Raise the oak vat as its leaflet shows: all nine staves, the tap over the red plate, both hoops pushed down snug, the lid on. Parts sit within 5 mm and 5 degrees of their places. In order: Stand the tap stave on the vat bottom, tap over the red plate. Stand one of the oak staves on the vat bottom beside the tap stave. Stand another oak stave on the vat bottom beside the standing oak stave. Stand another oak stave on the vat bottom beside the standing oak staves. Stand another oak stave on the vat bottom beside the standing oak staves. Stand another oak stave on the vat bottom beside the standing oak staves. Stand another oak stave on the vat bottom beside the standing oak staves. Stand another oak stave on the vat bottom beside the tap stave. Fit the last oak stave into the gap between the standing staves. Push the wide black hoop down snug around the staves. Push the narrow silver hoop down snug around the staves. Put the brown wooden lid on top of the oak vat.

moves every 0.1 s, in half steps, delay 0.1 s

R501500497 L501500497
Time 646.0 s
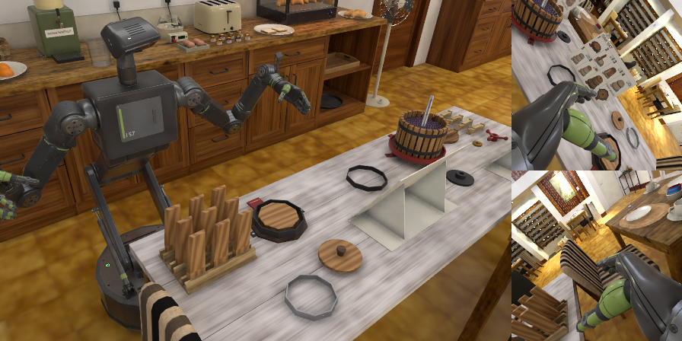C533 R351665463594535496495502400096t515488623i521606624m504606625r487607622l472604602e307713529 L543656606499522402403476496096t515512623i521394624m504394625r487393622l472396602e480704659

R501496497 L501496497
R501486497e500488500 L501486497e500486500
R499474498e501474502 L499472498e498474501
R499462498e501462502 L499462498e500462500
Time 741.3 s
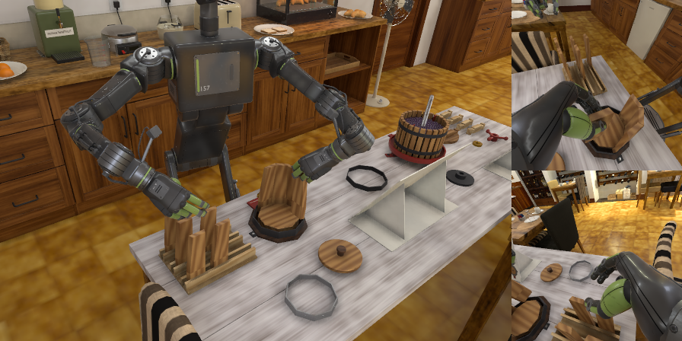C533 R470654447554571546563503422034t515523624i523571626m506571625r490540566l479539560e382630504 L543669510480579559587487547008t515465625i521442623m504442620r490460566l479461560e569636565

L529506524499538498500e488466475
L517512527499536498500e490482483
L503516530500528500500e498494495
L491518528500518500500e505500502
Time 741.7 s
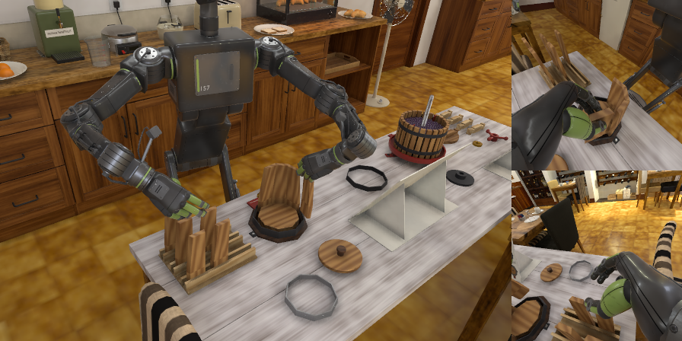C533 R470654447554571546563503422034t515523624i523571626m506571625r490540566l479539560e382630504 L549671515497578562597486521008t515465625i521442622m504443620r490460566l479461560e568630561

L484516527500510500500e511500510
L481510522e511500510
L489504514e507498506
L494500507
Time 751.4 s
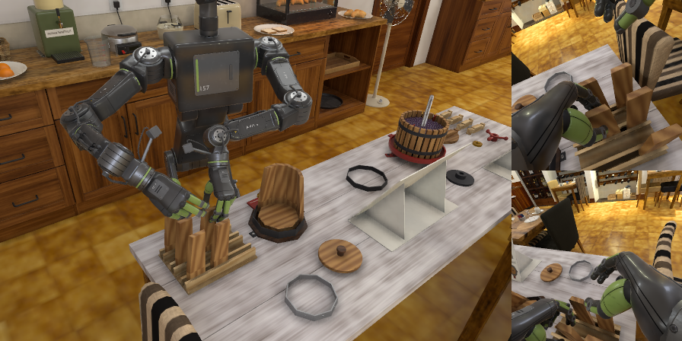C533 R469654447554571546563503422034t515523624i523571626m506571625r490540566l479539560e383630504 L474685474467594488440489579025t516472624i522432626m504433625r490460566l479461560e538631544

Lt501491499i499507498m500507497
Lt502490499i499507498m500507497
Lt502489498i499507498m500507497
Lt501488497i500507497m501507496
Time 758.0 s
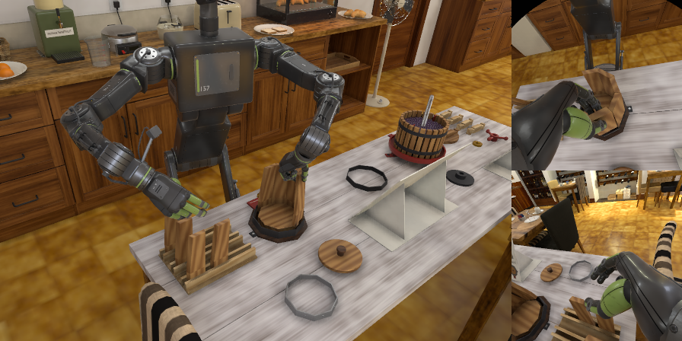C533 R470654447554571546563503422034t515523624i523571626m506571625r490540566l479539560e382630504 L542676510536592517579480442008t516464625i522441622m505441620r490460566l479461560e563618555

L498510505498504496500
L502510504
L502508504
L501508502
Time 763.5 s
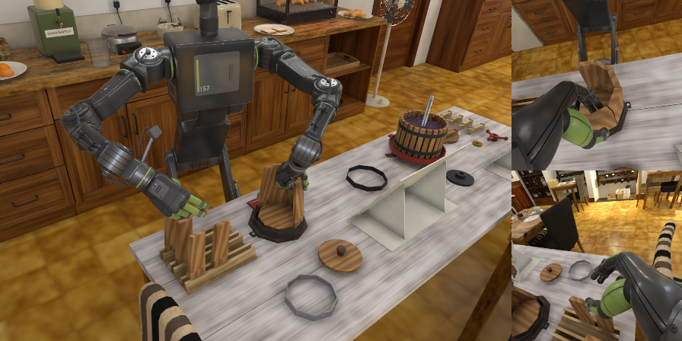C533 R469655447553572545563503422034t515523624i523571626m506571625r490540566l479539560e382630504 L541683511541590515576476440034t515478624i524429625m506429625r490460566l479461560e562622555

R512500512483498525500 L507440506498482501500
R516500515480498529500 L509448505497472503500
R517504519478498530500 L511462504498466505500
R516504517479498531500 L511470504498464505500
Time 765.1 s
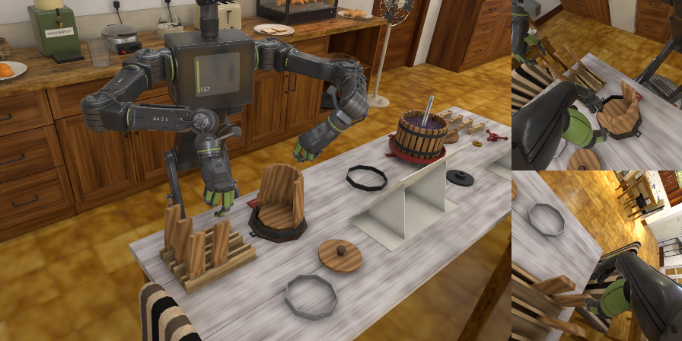C533 R480664456473596491562510422034t515523624i523571626m506571625r490540566l479539560e402617495 L547657513502594533595487530034t515478624i524429625m506429625r490460566l479461560e582614575

R518520520478498530500 L510494507500462509500e522506538
R518522520478498530500 L510492507502464510500e518504536
R517522519478496530500 L510490507502464510500
R516520515481498526500 L510488507502464508500
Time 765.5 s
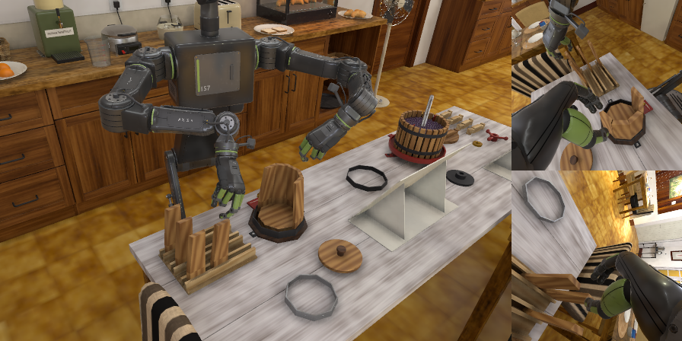C533 R483668459453585476561511421034t515523624i523571626m506571625r490540566l479539560e414616494 L549655514487594533584493554034t515478624i524429625m506429625r490460566l479461560e587615583

R510522513486498522500 L508492507502464508500
R504518509490498516500 L508492507502464508500
R501512506492498510500 L508492507501464511500
L507490506500464509500
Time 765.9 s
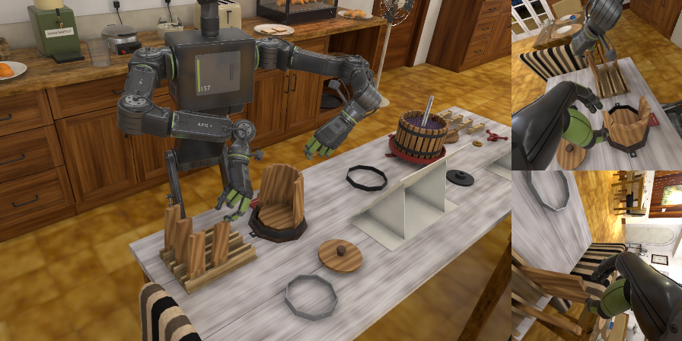C533 R485672461441573466560512421034t515523624i523571626m506571625r490540566l479539560e423618495 L551654515472592528566497575034t515478624i524429625m506429625r490460566l479461560e591615592

L507492506502464508500i500499500
L509492505502462508500
L509492505502462510500e509490540
L508492507502464510500e508494541
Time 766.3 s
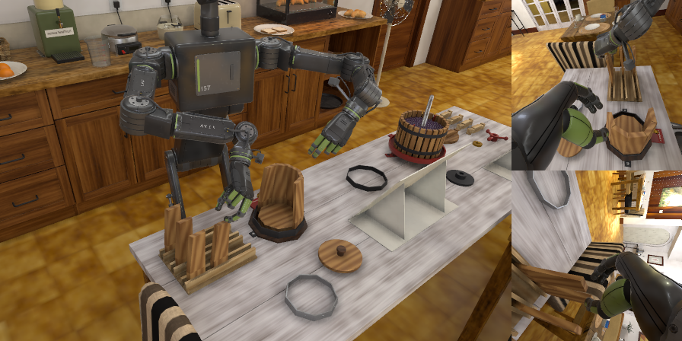C533 R485673461439571464560512421034t515523624i523571626m506571625r490540566l479539560e424618495 L553652515459589519543500590035t515478624i524429625m506429625r490460566l479461560e593616601

L506492508502464508500e506496537
L508492507502464508500e505498540
L508492507500464509500e504492538
L508496507501464511500e502498539
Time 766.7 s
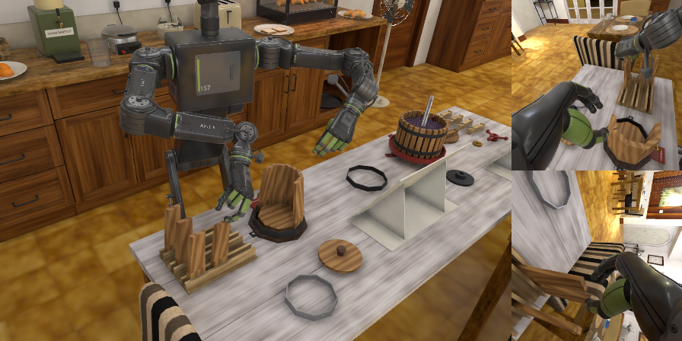C533 R485673461439571464560512421034t515523624i523571626m506571625r490540566l479539560e424618495 L555651516450586508517501598035t515478624i524428625m506429625r490460566l479461560e595614611

L508500507502464510500e502498532
L509506509503464512500
L509510509503466512500
L509516509504466514500
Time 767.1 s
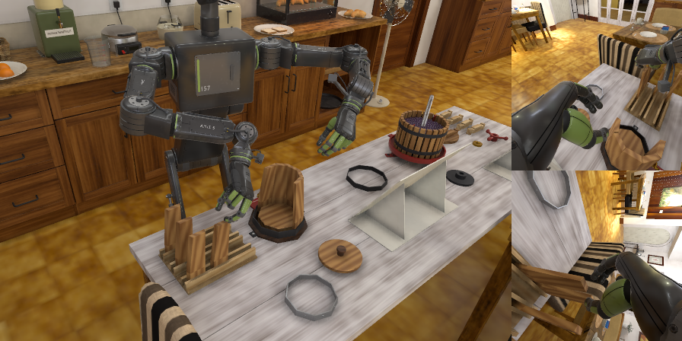C533 R485673461439571465560512421034t515523624i523571626m506571625r490540566l479539560e424618495 L557651517442581495490500600035t515478624i524428625m506429625r490460566l479461560e595613619

L510520508504466514500
L510522508504466514500
L509520509503466512500
L504518509503470512500
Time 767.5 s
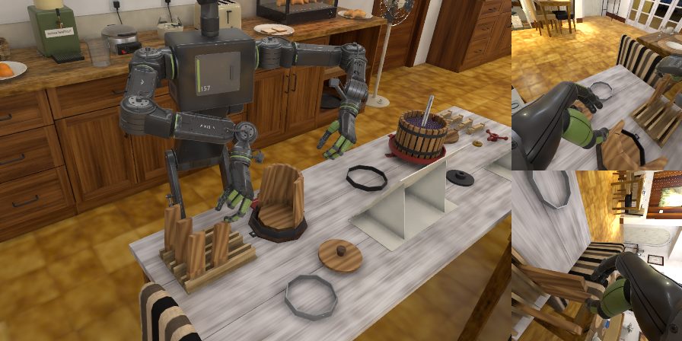C533 R485673461440571464560512421034t515523624i523571626m506571625r490540566l479539560e424618495 L560655518437576482466495594035t515478624i524428625m506429625r490460566l479461560e595614626

L502514505502476510500
L502510504503482507500
L500506504502488504500
L499500503501494502500
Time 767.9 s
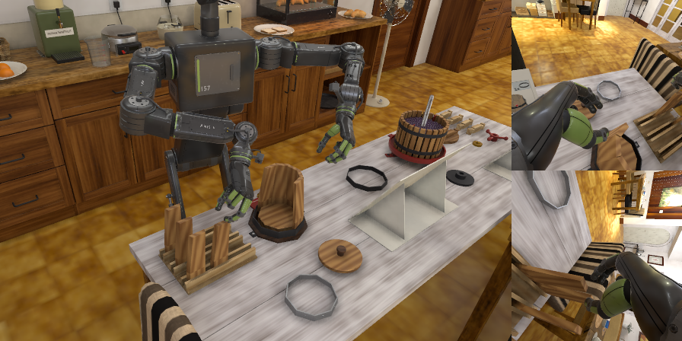C533 R485673461440571464560512421034t515523624i523571626m506571625r490540566l479539560e424618495 L561659519436571471450490586035t515478624i524428625m506429625r490460566l479461560e595614629

hold
hold
L496498502
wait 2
R496498500 L496498500
L493498499
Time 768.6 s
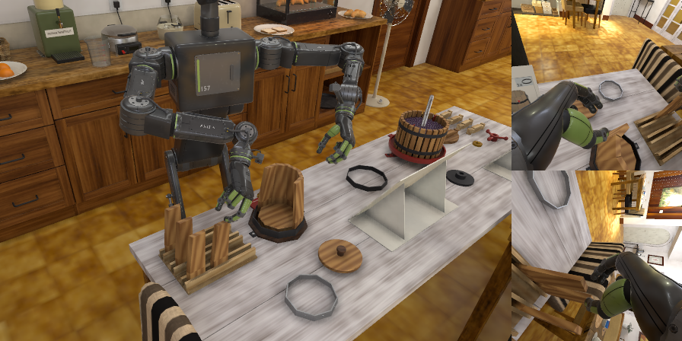C533 R485673461439571464560512421034t515523624i523571626m506571625r490540566l479539560e424618495 L561659519436571470448489584035t515478624i524428625m506429625r490460566l479461560e594614629

R496498500
hold
hold
R496498502
R496506500
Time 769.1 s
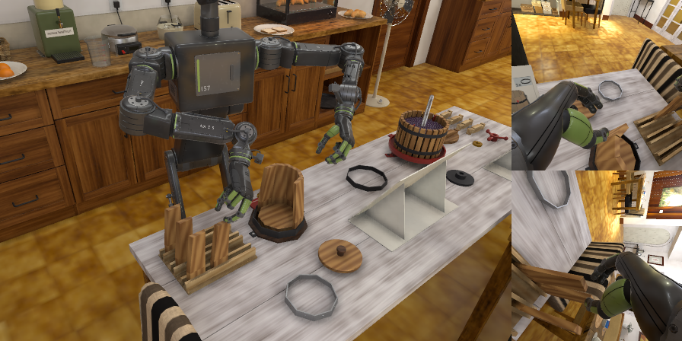C533 R485673461440571464560512421034t515523624i523571626m506571625r490540566l479539560e424618495 L561659519436571470448489585035t515478624i524428625m506429625r490460566l479461560e595615629

R491520495
R489532496499502498500
R488540499
R494540501
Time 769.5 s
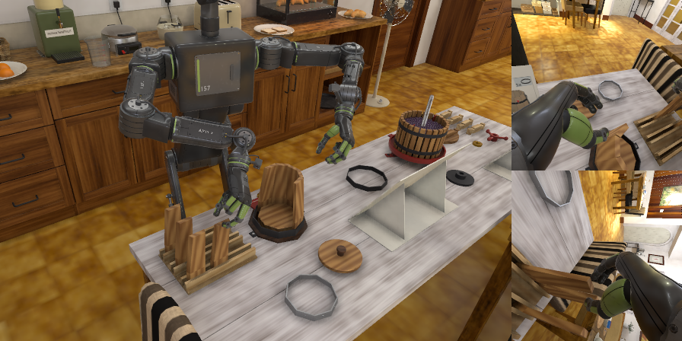C533 R484678460440572465560511421034t515523624i523571626m506571625r490540566l479539560e424621495 L561659519436571470448489584035t515478624i524428625m506429625r490460566l479461560e595615629

R498534501
R501520502
R499508503
R498500501
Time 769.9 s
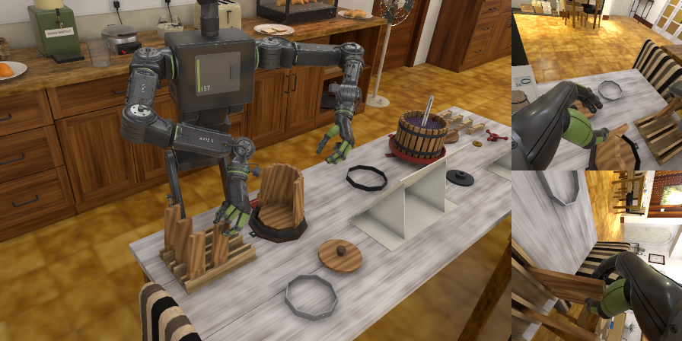C533 R484685460440571465560511421034t515523624i523571626m506571625r490540566l479539560e424625496 L561659519436571470448489584035t515478624i524428625m506429625r490460566l479461560e595615629

hold
hold
Rt500508500i498497500m498496501
Ri499493498m498493497
Rt500509500i499493498m498493497
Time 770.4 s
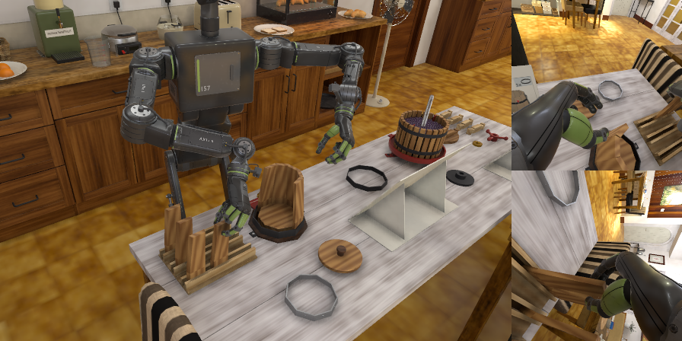C533 R484685460440572465560511421028t515527625i522569626m505569626r490540566l479539560e424625496 L561659519436571470448489584035t515478624i524428625m506429625r490460566l479461560e595615629

Rt501509499i500493498m499493497
Rt501510499i500493498m500493497
Rt501510499i500493498m501493497
Rt501510498i499493497m501493496
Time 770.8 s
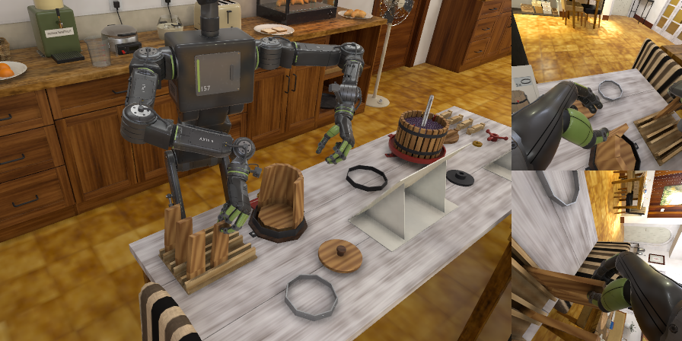C533 R484685460440572465560511421010t516536624i522560623m504561622r490540566l479539560e424625496 L561659519436571470448489584035t515478624i524428625m506429625r490460566l479461560e595615629

Rt501513497
Rt500514496i499494498m500494497
hold
Rt499515495
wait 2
R496494502
R497488503500498500500
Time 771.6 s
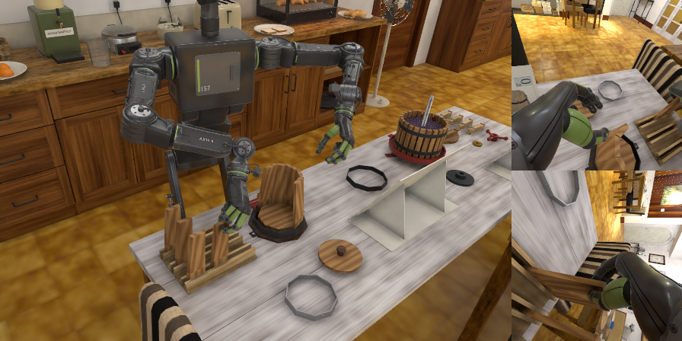C533 R484685460440572465560511421008t515537625i522560623m504560621r490540566l479539560e424625496 L561659519436571470448489584035t515478624i524428625m506429625r490460566l479461560e595615629

R498480501
R500474500
R498458501
R496446502498496501500
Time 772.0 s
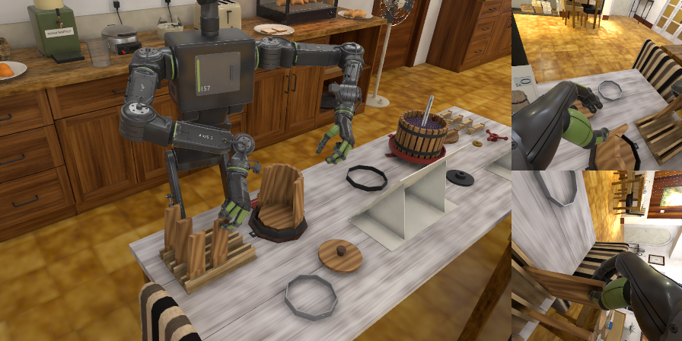C533 R484681460440571465560512421008t515537625i522560623m504560621r490540566l479539560e424623495 L561659519436571470448489585035t515478624i524428625m506429625r490460566l479461560e595615629

R500454504498486501500e485472496
R505472511500474500500e479478497
R508484512500466500500e468484497
R505490511500462500500e466488498
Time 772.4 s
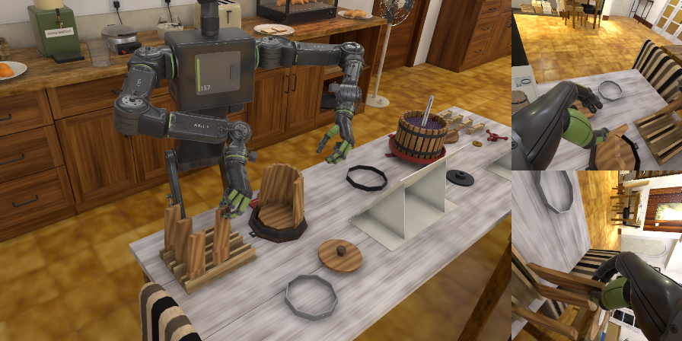C533 R485673461445571456570511430008t515537625i521560623m504559620r490540566l479539560e420618495 L561659519436571470448489585035t515478624i524428625m506429625r490460566l479461560e595614629

R505490511500462500500e464488499
R506488513500462500500e462486500
R508488512500462500500
R507490510500460500500
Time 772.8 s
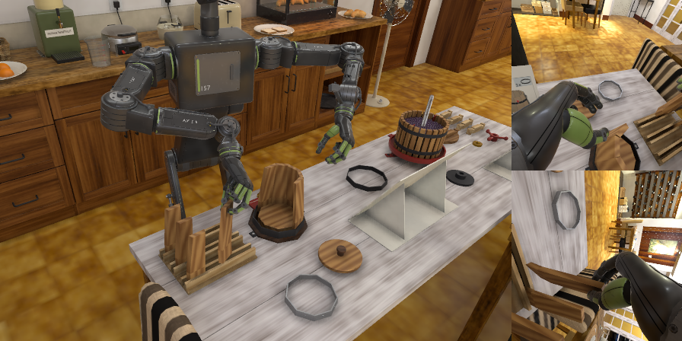C533 R488671463459571442587512453008t515537625i521560623m504559620r490540566l479539560e413615494 L561659519436571470448489585035t515478624i524428625m506429625r490460566l479461560e595614629

R507490510500460500500
R505490511502462499500
R505488511502462499500
R505488511500462500500
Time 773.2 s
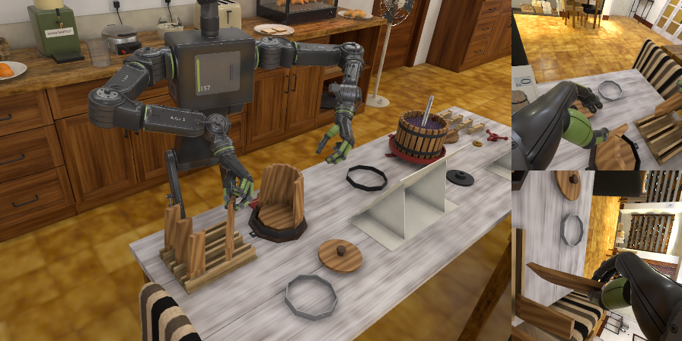C533 R490669465477571433597512480008t515537625i521560623m504559620r490540566l479539560e404614495 L561659519436571470448489584035t515478624i524428625m506429625r490460566l479461560e595614629

R506490513500462500500
R507490515500462500500
R512492517500460500500e480480505 Le501498497
R516494521500460500500e488478503
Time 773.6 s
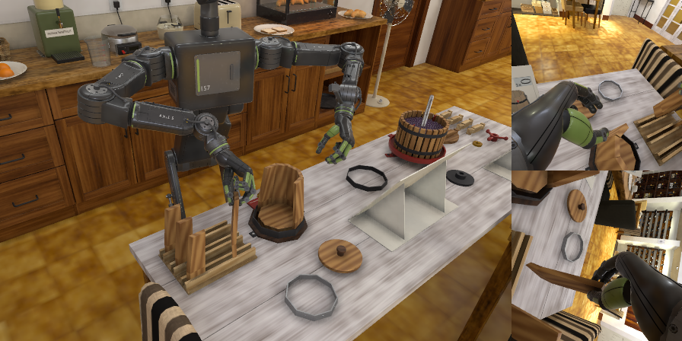C533 R493667467497571429599512508008t515537625i521560623m504559620r490540566l479539560e398611496 L561659519436571470448489584035t515478624i524428625m506429625r490460566l479461560e595614629

R522494523500462500500e498478501
R523496522502462499500
R523496522502462499500
R522498525500460500500
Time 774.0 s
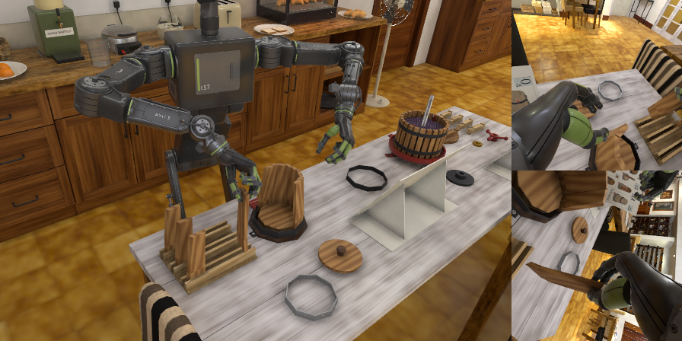C533 R499667472517571432592512536008t515537625i521560623m504559620r490540566l479539560e397607497 L561659519436571470448489584035t515478624i524428625m506429625r490460566l479461560e595614629

R521498526500460500500
R520498524500462500500
R520496519500464500500e524474500
R520494519500466500500e507516497
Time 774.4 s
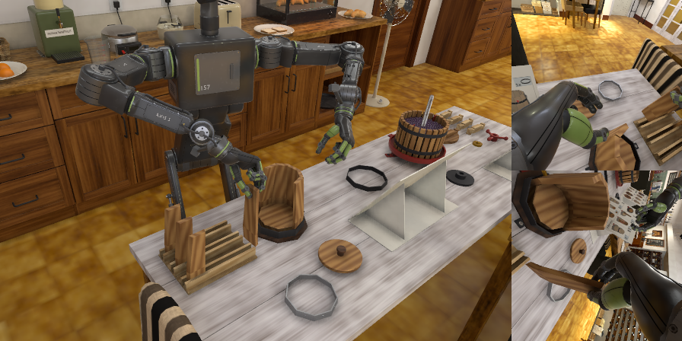C533 R505667477536571439578513561008t515537625i521560623m504559620r490540566l479539560e400598497 L561659519436571470448489584035t515478624i524428625m506429625r490460566l479461560e595614629

R521496521500464500500
R522498523500462500500
R522502523500460500500
R524500524499460498500
